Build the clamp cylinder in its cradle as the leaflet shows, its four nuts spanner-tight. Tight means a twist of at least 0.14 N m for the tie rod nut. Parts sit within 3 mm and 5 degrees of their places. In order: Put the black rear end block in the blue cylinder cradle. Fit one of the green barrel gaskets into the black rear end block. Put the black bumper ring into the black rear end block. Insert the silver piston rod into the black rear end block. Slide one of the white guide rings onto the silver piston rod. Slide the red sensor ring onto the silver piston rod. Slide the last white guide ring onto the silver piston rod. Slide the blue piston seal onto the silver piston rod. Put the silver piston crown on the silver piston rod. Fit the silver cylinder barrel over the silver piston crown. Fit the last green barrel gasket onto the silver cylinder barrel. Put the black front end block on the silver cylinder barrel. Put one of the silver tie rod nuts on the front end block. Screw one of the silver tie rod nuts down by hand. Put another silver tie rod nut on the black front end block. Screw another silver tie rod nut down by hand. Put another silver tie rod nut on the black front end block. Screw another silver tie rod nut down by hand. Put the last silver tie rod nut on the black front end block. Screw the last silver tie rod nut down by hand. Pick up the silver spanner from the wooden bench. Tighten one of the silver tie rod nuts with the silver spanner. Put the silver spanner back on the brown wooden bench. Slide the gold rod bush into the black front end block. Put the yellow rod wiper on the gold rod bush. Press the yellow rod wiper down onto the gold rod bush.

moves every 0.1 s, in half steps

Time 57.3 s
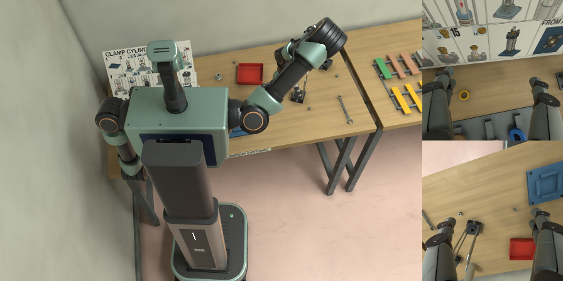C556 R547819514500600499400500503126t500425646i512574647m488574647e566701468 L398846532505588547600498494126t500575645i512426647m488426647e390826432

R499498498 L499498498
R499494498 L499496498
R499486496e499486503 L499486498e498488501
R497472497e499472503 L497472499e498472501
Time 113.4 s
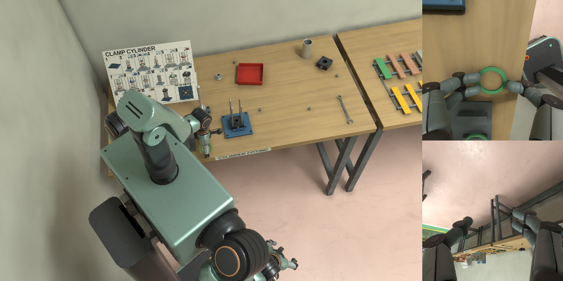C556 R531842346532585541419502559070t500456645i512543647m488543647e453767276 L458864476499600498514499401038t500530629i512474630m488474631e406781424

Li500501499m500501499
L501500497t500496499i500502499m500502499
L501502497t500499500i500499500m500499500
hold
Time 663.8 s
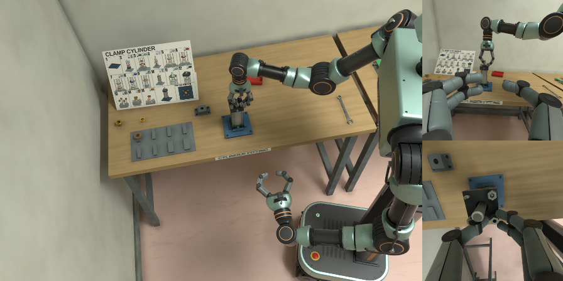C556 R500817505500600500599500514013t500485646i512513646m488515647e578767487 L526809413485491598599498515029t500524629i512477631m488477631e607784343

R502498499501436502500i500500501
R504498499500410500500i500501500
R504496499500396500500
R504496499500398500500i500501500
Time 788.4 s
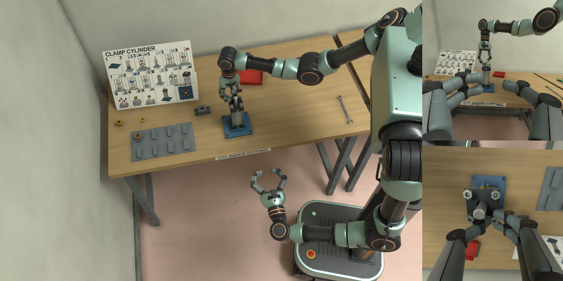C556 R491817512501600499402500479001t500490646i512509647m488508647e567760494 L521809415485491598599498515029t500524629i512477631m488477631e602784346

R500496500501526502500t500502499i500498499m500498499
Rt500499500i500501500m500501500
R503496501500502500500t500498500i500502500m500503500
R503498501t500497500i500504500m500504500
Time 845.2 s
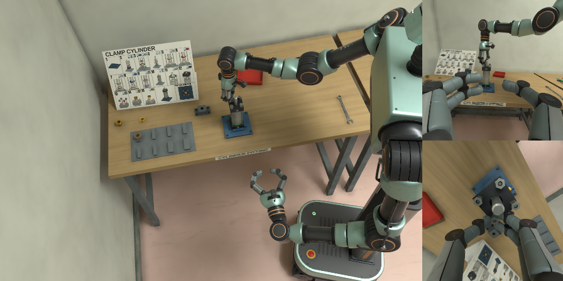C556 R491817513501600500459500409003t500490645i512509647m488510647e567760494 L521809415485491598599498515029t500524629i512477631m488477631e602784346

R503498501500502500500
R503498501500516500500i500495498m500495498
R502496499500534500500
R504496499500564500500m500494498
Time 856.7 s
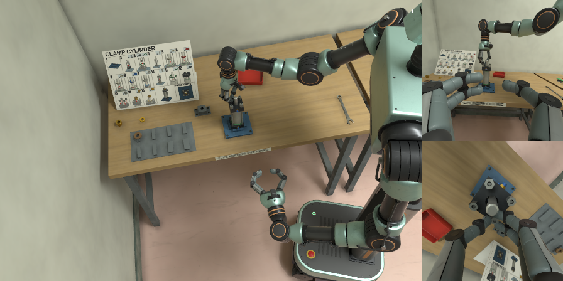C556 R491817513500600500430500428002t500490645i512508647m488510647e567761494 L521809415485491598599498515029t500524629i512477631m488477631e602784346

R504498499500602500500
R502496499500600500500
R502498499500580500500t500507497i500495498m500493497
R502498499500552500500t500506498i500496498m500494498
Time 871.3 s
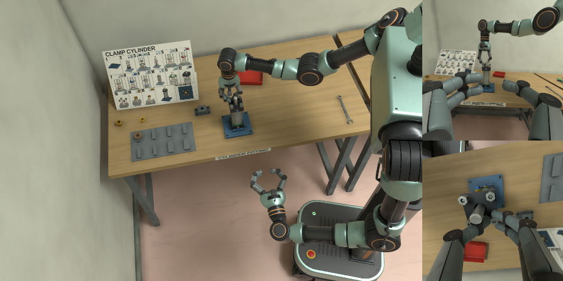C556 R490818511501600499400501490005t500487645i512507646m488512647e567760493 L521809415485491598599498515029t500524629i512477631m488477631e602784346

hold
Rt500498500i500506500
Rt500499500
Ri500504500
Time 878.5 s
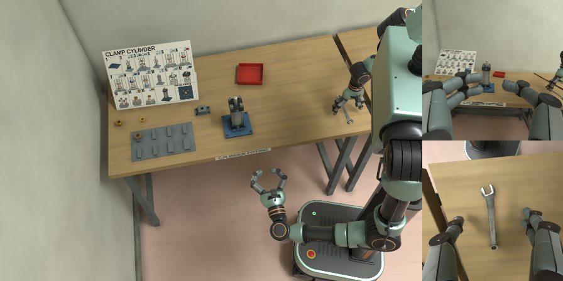C556 R624853515500600498401499484115t500433648i512565649m488566649e680740524 L521809416485491598599498515029t500524629i512477631m488477631e602784346

Rt500487496m500514496
Ri500506498
hold
hold
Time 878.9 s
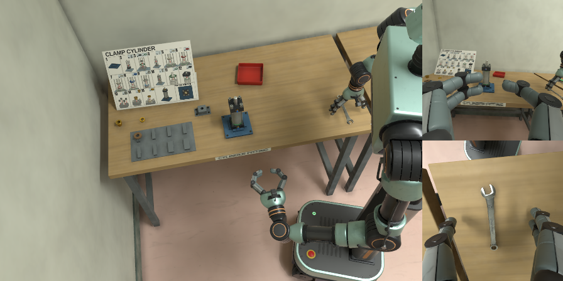C556 R624853515500600498401499484126t500425646i512573647m488574647e680740524 L521809416485491598599498515029t500524629i512477631m488477631e602784346

Rt500508500i500492500m500492500
R504500499t500512500i500488500m500488500
Rt500511500i500489500m500488500
R502500499t500509499i500490499m500489499
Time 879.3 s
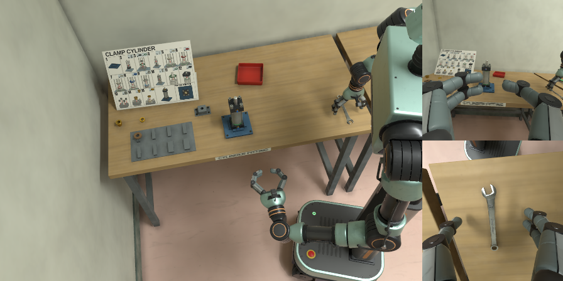C556 R625853515500600498401499484108t500437646i512562647m488561647e680740524 L521809416485491598599498515029t500524629i512477631m488477631e602784346

R501502502502500499500t500507500i500489500m500489500
R503504501t500506500i500489500m500489500
R503506501t500506500i500488500m500488500
R503506501500498500500t500506499i500489497m500488496
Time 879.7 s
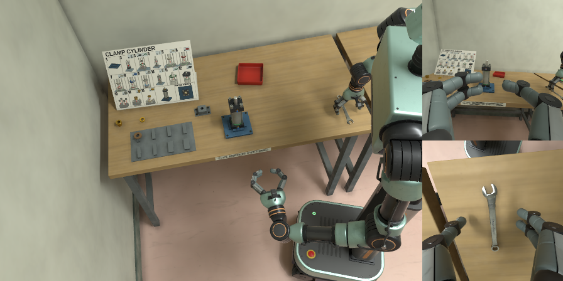C556 R625854515500600499401500484089t500444646i512550647m488550647e681741522 L521809416485491598599498515029t500524629i512477631m488477631e602784346

R502506499t500507500i500489493m500488492
R502506499t500508500i500488487m500487485
R502508499t500509497i500488486m500488487
R501510497t500509494i500489491m500490492
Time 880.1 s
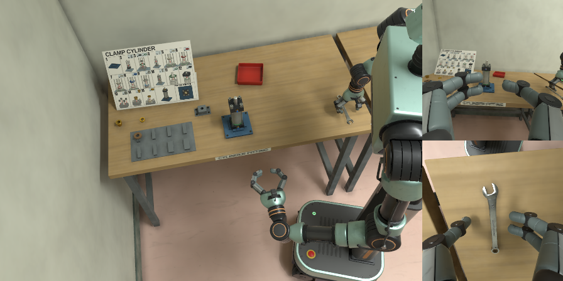C556 R625856516500600499401500483060t500455644i512532633m488531632e681742521 L521809416485491598599498515029t500524629i512477631m488477631e602784346

R501510497t500509490i500489495m500490497
R499510498t500511487i500490498m500494499
R497510499t500511489i500494499m500495499
R499510498t500509493i500495500m500495500
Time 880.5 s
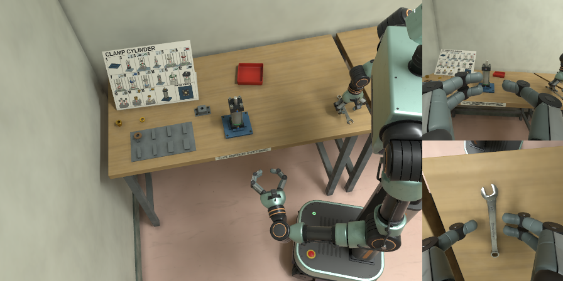C556 R625859515500600499401500483038t500468631i512522630m488524630e681745518 L521809416485491598599498515029t500524629i512477631m488477631e602784346

R501510497t500507497
R501510497t500506499
R499510498t500505500
R500510500
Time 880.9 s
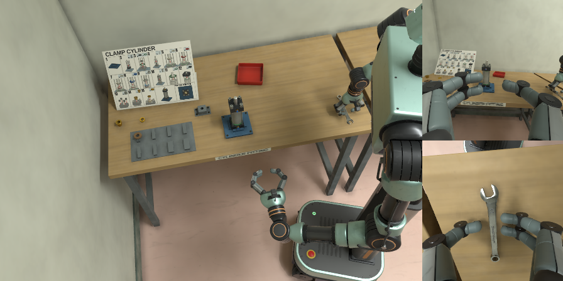C556 R625861515500600499401500483029t500475629i512520630m488520631e681747515 L521809416485491598599498515029t500524629i512477631m488477631e602784346

R500508500t500504499i500498499m500498499
R500506500t500500501i500499500m500499500
R500504500t500502499i500498499m500498499
Rt500500501i500501500m500501500
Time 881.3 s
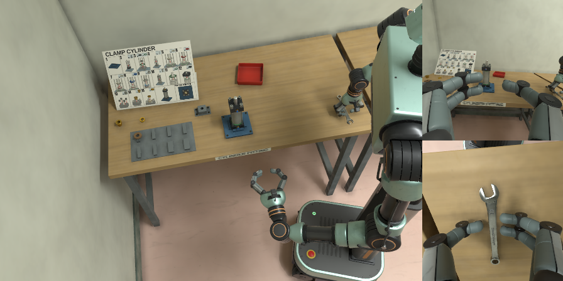C556 R625862515500600499401500483025t500477629i512519630m488519630e681749514 L521809416485491598599498515029t500524629i512477631m488477631e602784346

R502500499t500502500
Ri500501501
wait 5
R500500500
R500502500
hold
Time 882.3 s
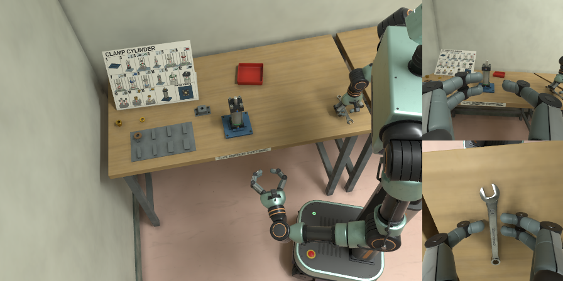C556 R625863515500600499401500483024t500479629i512520631m488520630e681749514 L521809416485491598599498515029t500524629i512477631m488477631e602784346

hold
R499502498
hold
hold
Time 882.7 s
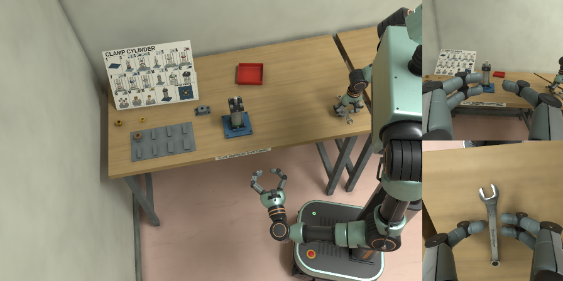C556 R625863515500600499401500483024t500479629i512520631m488520630e681750513 L521809416485491598599498515029t500524629i512477631m488477631e602784346

R502500499
R502502499
hold
R499502498
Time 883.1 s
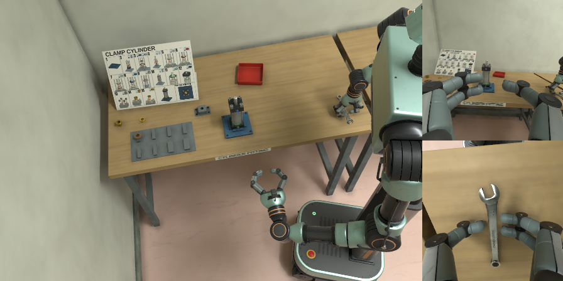C556 R625864515500600499401500483024t500479629i512520631m488520630e681750513 L521809416485491598599498515029t500524629i512477631m488477631e602784346

R499502498
R501502497
R502502499
hold
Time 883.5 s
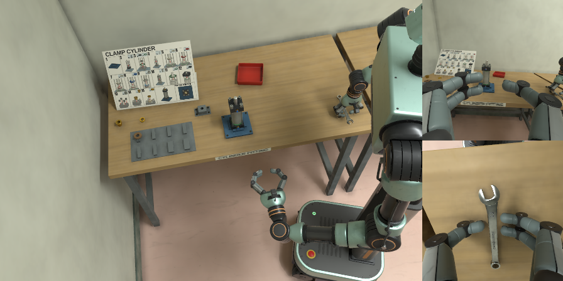C556 R625865515500600499401500483024t500479629i512520631m488520630e681751512 L521809416485491598599498515029t500524629i512477631m488477631e602784346

R499502498
R499502498
hold
R500500500
R502500499
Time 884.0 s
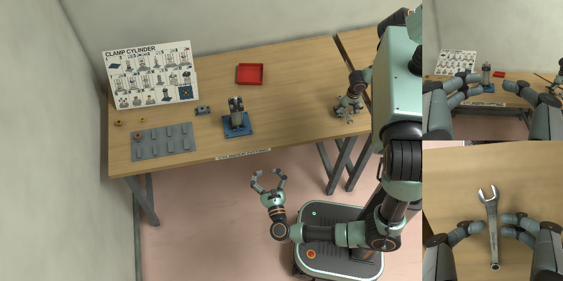C556 R625865515500600499401500483024t500479629i512520631m488520630e681751511 L521809415485491598599498515029t500524629i512477631m488477631e602784346

hold
hold
Ri500501500
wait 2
R499502498
Rt500501500
Rt500505501i500496501m500496501
hold
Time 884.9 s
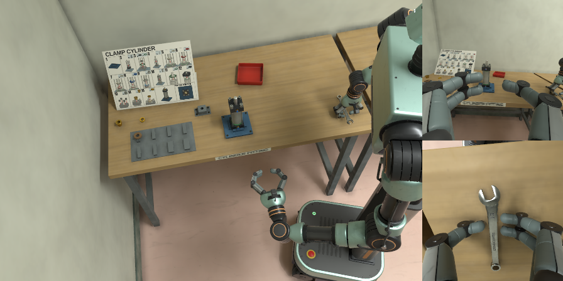C556 R625865515500600499401500483023t500480629i512519630m488519630e681751511 L521809415485491598599498515029t500524629i512477631m488477631e602784346

R500500500i500496501m500496501
Rt500503500i500495500m500495500
Rt500503500i500495500m500495500
Ri500495500m500495500
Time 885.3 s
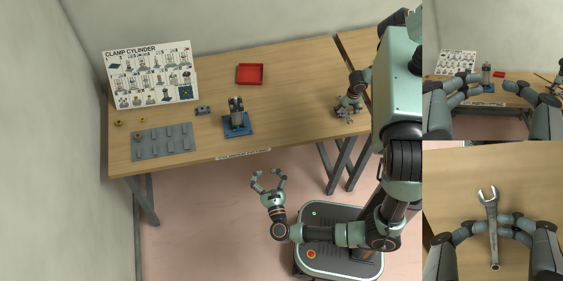C556 R625865515500600499401500483012t500485629i512514631m488514630e681751511 L521809415485491598599498515029t500524629i512477631m488477631e602784346

Rt500503500i500495500m500495500
Rt500499500i500499500m500500499
Rt500501498i500499498m500499498
Rt500502498i500499498
R502500499t500503498i500497499m500497499
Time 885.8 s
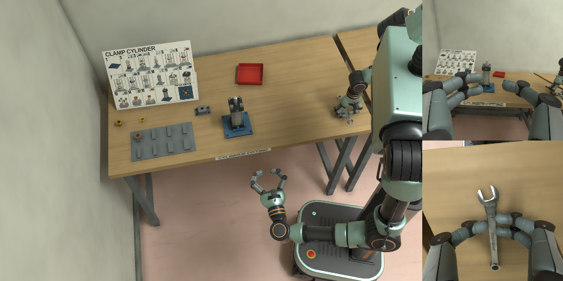C556 R625865515500600499401500483011t500485629i512512630m488512630e681752511 L521809415485491598599498515029t500524629i512477631m488477631e602784346

Rt500503499
hold
hold
R500496500
R500492500
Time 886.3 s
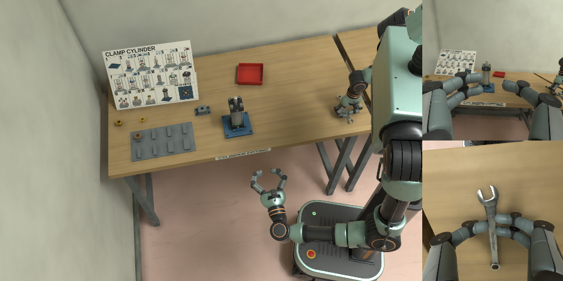C556 R625865515500600499401500483009t500485629i512512630m488511630e681751511 L521809415485491598599498515029t500524629i512477631m488477631e602784346

R500488500
R502484499t500503499i500497499
R502480499t500504498m500497499
R502478499i500496498
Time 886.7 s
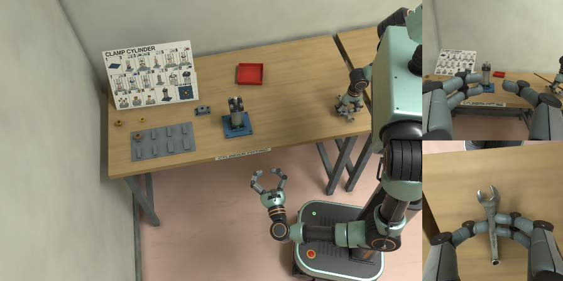C556 R625861515500600499401500483009t500486629i512511631m488512630e681748514 L521809416485491598599498515029t500524629i512477631m488477631e602784346

Rt500505498m500496499
R499494498m500495498
hold
hold
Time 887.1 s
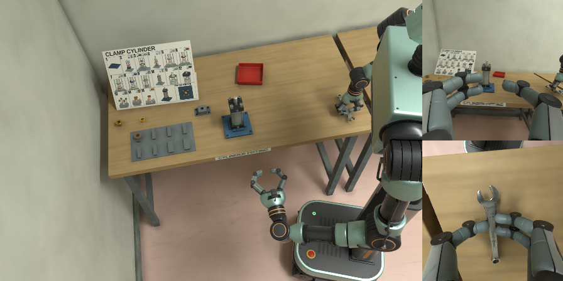C556 R625860515500600499401500483009t500486629i512511631m488511631e681747515 L521809416485491598599498515029t500524629i512477631m488477631e602784346

R502498499
hold
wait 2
R499500498
R499502498
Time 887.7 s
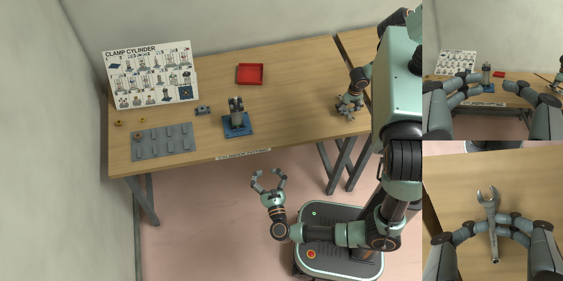C556 R625860515500600499401500483009t500486629i512511631m488511631e681747515 L521809416485491598599498515029t500524629i512477631m488477631e602784346

R500506500
R502510499
R502510499
R499510498
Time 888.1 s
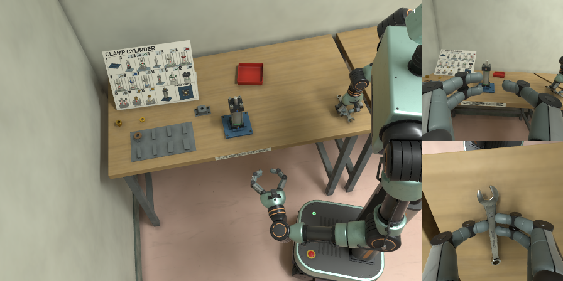C556 R626862515500600499401500483006t500487629i512511630m488509630e681749514 L521809416485491598599498515029t500524629i512477631m488477631e602784346

R499510498t500505498i500495498
R499508498m500498499
R500498500t500500502i500499502m500499502
Rt500502502i500498502m500497502
